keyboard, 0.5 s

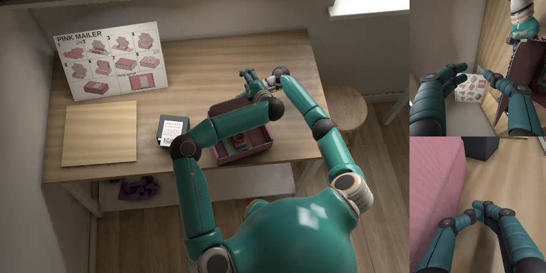R 97 1455 830, -74 57 -35, -42 0 91, 0, tips 0 2 141, 12 -2 144, -12 -1 143. L 115 1168 782, -27 54 80, 18 84 -51, 28, tips 0 18 142, 12 -26 146, -12 -27 146. Base. Camera 2286, -2 90 44, 100 3 0

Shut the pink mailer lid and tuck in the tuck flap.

L> d27 f47 s78 i10 j4 z26 thumb 0 11 1 index 0 -1 0 middle 0 -2 0
